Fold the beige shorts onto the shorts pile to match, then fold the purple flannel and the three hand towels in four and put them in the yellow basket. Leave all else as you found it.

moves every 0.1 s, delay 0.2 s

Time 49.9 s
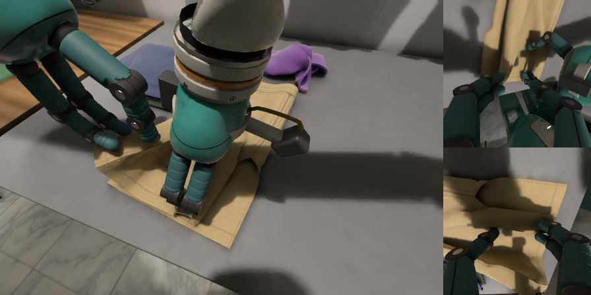C552 R490558285483598506466500406059t500462645i512538646m488537646e571480270 L472540287539591486585458468040t500529646i512472647m488473646e386447299 E520552

R500502500m500501500
R500503500
R500504500
R500504500
R500503499m500502501
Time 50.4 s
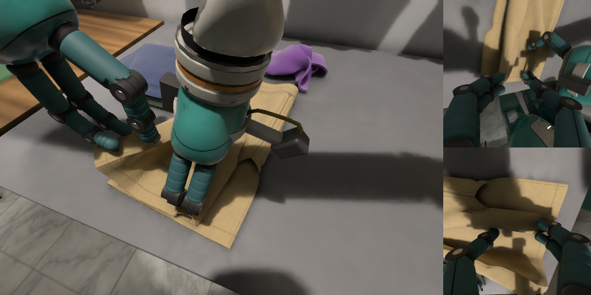C552 R490559285483598506466500406059t500462645i512538646m488537646e571480270 L472540287539591486585458468040t500529646i512472647m488473646e386447299 E520552

R500502500m500501500
R500503500
R500503500i500500501
R500503500
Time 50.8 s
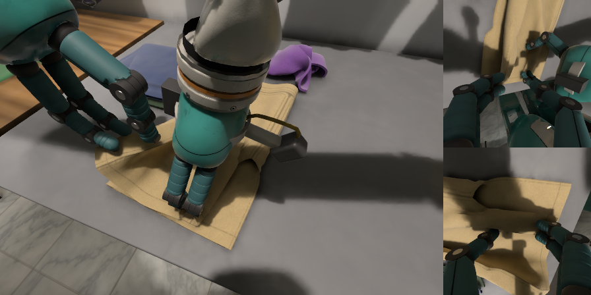C552 R490560285483598506466500406059t500462645i512538646m488538647e571481270 L472540287539591486585458468040t500529646i512472647m488473646e386447299 E520552

R500504500
hold
hold
Rm500500501 L499500501
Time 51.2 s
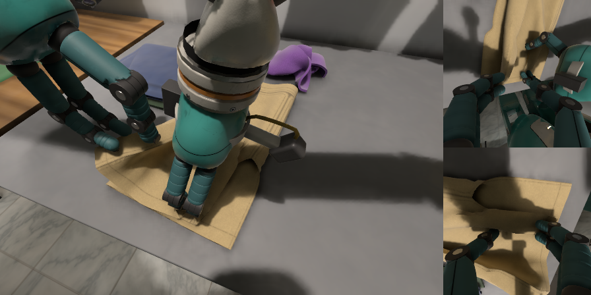C552 R490560285483598505466499406059t500461645i512537646m488538646e571481270 L472540287539591486585459468040t500529646i512472647m488473646e386447299 E520552

L499498501
L499497501500500501500
Rt500499500i500501501 L498495501501500502500
Rm500501500 L497495501501500502500
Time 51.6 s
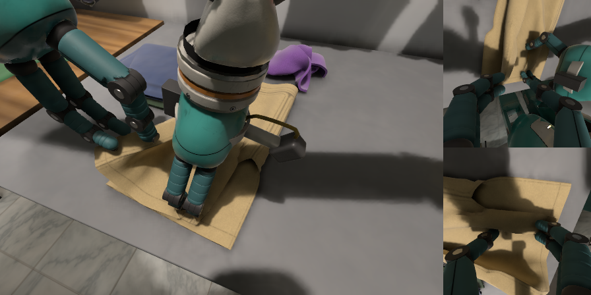C552 R490560285483598505466499406059t500461645i512537646m488537647e571481270 L472540287539591485585459468040t500529646i512472647m488473646e386447299 E520552

R500503500t500499501i500502502 L498495501501500502500
L498495501501500502500
L498495501501500502500
L498495502500499502500
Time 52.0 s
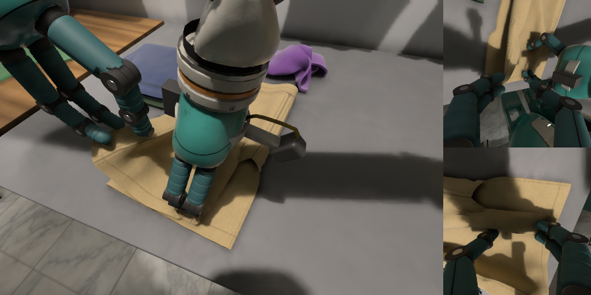C552 R490560285483598505466499406059t500461646i512537646m488537647e571481270 L471538287536592487587462467040t500529646i512472647m488473646e386445298 E520552

L497495502500500502500
Ri500503501m500502500 L497495502501500502500
R500503500t500500499 L497495501501500502500
L498495501501500503500
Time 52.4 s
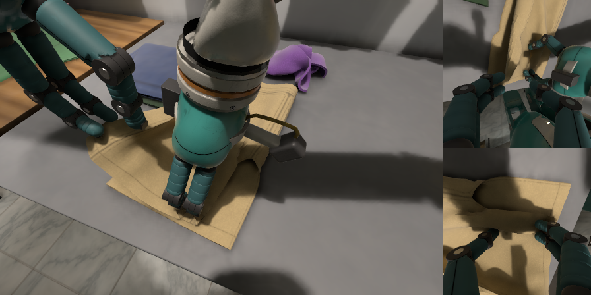C552 R490560285483598505466499406059t500461646i512537647m488537647e571481270 L469535288533594488588465467040t500529646i512472647m488473646e385444298 E520552

L498495501
Ri500504501 L497495502501500502500
Ri500504500 L497495502501500502500e503493499
L497495501501500503500
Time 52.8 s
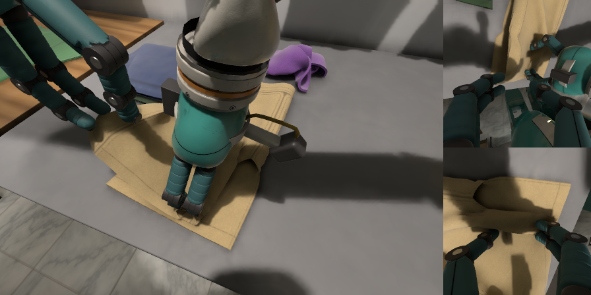C552 R490560285483598505466499406059t500461645i512537647m488538647e571481270 L469533288530595489589468467040t500529646i512472647m488473646e385442297 E520552

L497494502
Rm500501500 L497494503501500502500i500498500e502491498
L497495502501499503500i500497500e507487500
Rt500500501 L498495501i500496500e506485499
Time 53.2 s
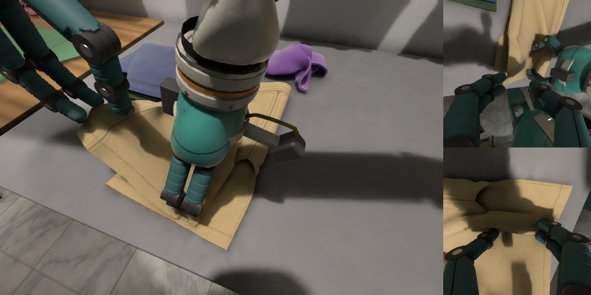C552 R490560285483598506466499406060t500461645i512539647m488538647e571481270 L467531289527596490590471467038t500529646i512474647m488473646e386440297 E520552

Ri500501500 L498496501i500495500e504488498
L500501501500500500500e500504501
R502505499t500499500 Li500494500
Ri500501501
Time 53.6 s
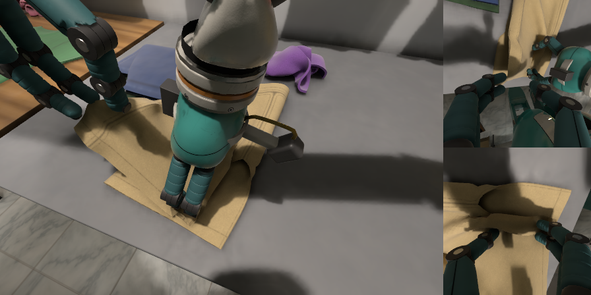C552 R490560285483598506465500406060t500462646i512540647m488537646e570481270 L467530289526596491590473467038t500529646i512475647m488473646e388435296 E520552

Li500495500
Ri500500501m500502501 L500500500
hold
Ri500499500m500503501
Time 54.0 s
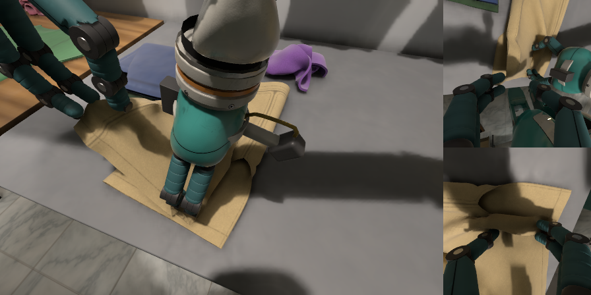C552 R490560285483598506465499406060t500461646i512539647m488537646e571481270 L467530289526596490590472467040t500529646i512472647m488473646e387436297 E520552

Rt500499500
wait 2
Li500497500
R502506499
R502507499i500498501
R503508500i500498501
hold
R503509500
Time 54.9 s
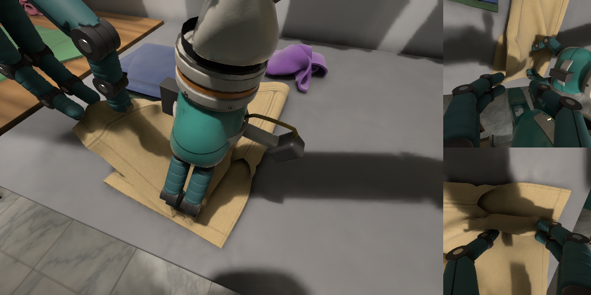C552 R490560285482598506465499406060t500461646i512539646m488537646e571481270 L467531289526596490590472467040t500529646i512472647m488473646e388437297 E520552

Rm500504501
hold
Li500498500
hold
Ri500497501
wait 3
L499498502
Rm500504501 L498498502
L497497502
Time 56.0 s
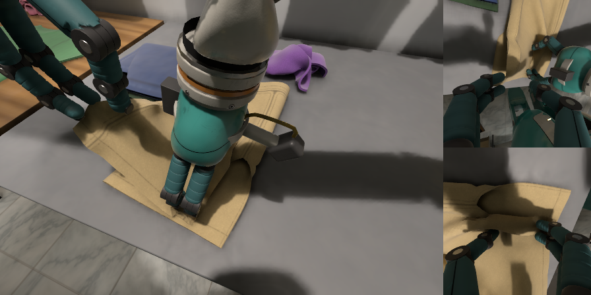C552 R490560285482598505465498406060t500461646i512539646m488537647e571482270 L467531289526596490590472467040t500529646i512472647m488473646e388437297 E520552

L496497502
Ri500496502 L495496503i500496500
Rm500505501 L494495503i500495500e496495494
Ri500497501 L494495504
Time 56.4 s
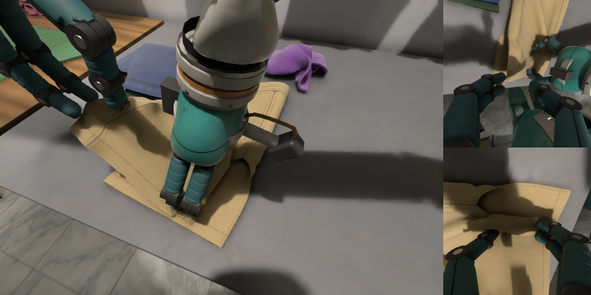C552 R490560285482598505465498406060t500461646i512538646m488537647e571482270 L467530289526596490590472467039t500529646i512474647m488473646e386436296 E520552

L494495504i500493500
L494494504
L501500500500500500500i500491500
Rt500499500 L502501500501500501500e508494504
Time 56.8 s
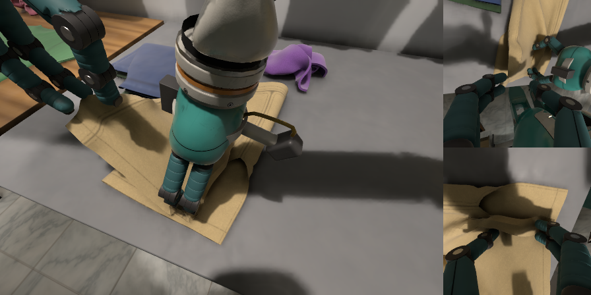C552 R489560286481598505465498406059t500461646i512537647m488537647e571482270 L465529290527596490590471467038t500529646i512475647m488473646e385436294 E520552

Ri500500501 L501500501i500493500
R504508499i500501501m500501500 Li500496500
hold
Ri500502501m500500499 Li500498500
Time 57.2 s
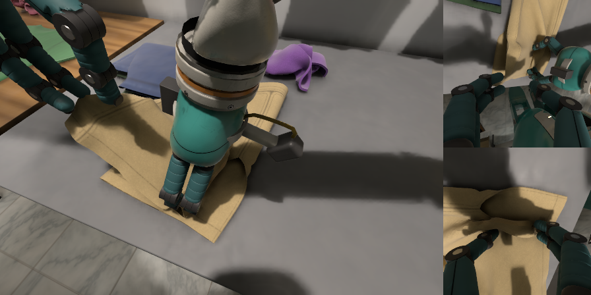C552 R489560285482598505465499406060t500461645i512535646m488541647e571482270 L465529290527596490590472467041t500529646i512470647m488473646e386434295 E520552

Rt500499500m500499499
Ri500503501 Li500499500
R504509499m500499500
Ri500504501m500498500 Li500499500
R505506499 L501502500i500499500e505496502
R505503499i500505502m500498500 L503505499i500499500
R505497499m500498500 L505509498501501501500
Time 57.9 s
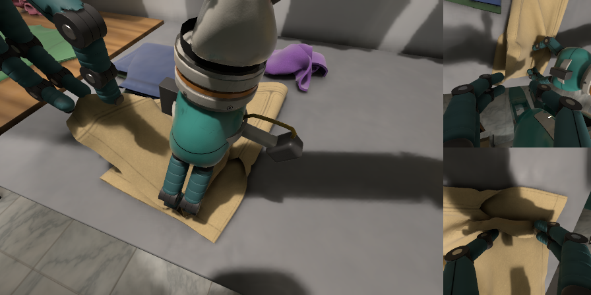C552 R489560285482598506466499406060t500461645i512536646m488540646e571482270 L465529290526596490590472467040t500529646i512471647m488473646e386434295 E520552

R504490499500500498500t500500501i500503501 L507515497
R504484502t500501500i500501500m500498500 L507516497i500500499
R503483504501500499500t500505500i500495499m500497500 L505517497i500501500
R504484508t500516497i500487497m500489498 L503517497500500501500i500502500
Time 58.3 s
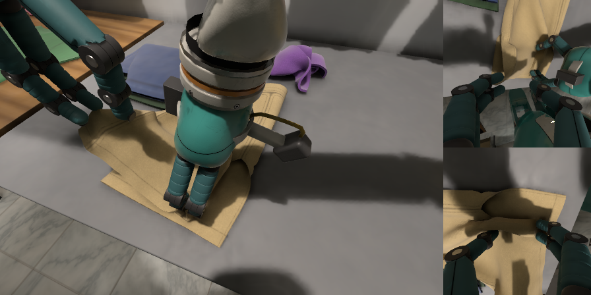C552 R491559285484598505466499406061t500460645i512539647m488539646e571480270 L467533289525596491590473466041t500529646i512470647m488473646e391435299 E520552

R505485513t500526493i500479495m500481496 L502516497e511508510
R507486518t500502500i500498500m500498500 L501514497e508507508
R509488522i500502501m500502501 L501513496e505508507
R509491524t500486504i500509503m500508503 L500512497e504509505
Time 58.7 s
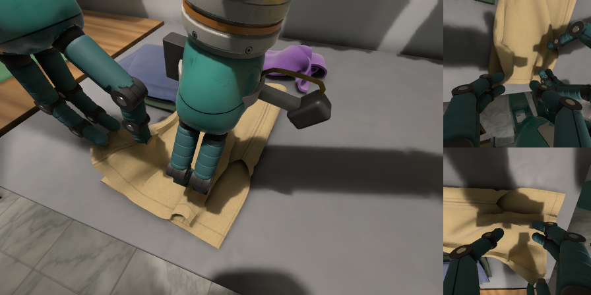C552 R493551289485599506465501406038t500474643i512529645m488529645e573475270 L469541288524597491590474466040t500529646i512471646m488473646e397439304 E520552

R509493525t500495501i500502501m500502501 L500510498e502507504
R508496523t500498501i500502501m500502501 L499509498e502507503
R507499522i500499500m500499500 L499509498e501507503
R505500523i500500499 L499507499e500505502
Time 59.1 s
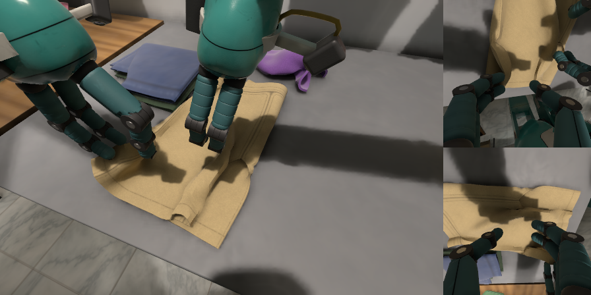C552 R497546299485599506466501406047t500467645i512532647m488532647e574472271 L469546286525597491590474466040t500529646i512472646m488473646e399442306 E520552

R503503523t500501500i500499500 L498507499e499505501
R501504521 L497506500e499504500
R500505520 L498504500e499503500
R500505516 L498503500e499502500
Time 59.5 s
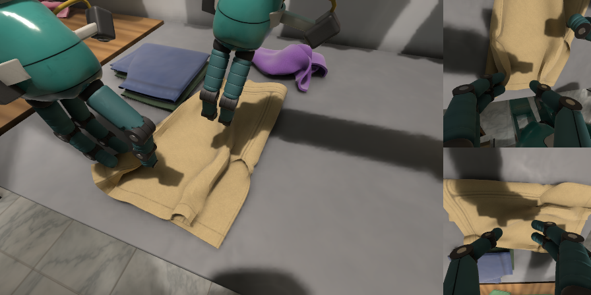C552 R500546309485599506466500406047t500467646i512531646m488531647e573472271 L469549286524597491590474466040t500529646i512472646m488473646e399445307 E520552

R500504512 L498502500e498501500
R500502507 Le499500500
hold
hold
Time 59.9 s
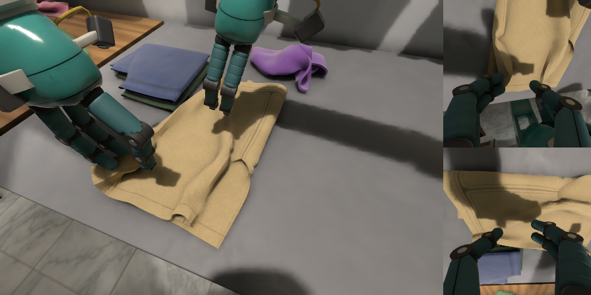C552 R500548316485599506466500406046t500468646i512531647m488531647e569473272 L468551286524597491590474466040t500529646i512472646m488473646e399446307 E520552

hold
R499501500i500501500m500501500
R497501502500500499500t500499500
R494502503499500498500t500496500i500504500m500504500
